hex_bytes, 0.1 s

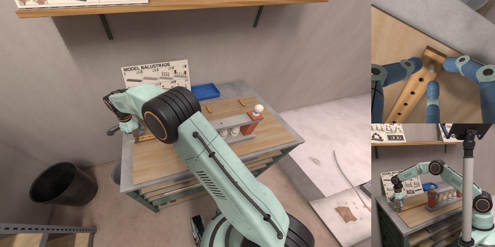R -278 593 405, 0 100 0, -25 0 97, 32, tips 0 -24 146, 20 12 146, -21 12 147. Base. Head -14 50. Camera 646, 0 77 64, 100 0 0

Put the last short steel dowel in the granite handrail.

8087FF832800800800C63800800800800800800800800800800800800800800
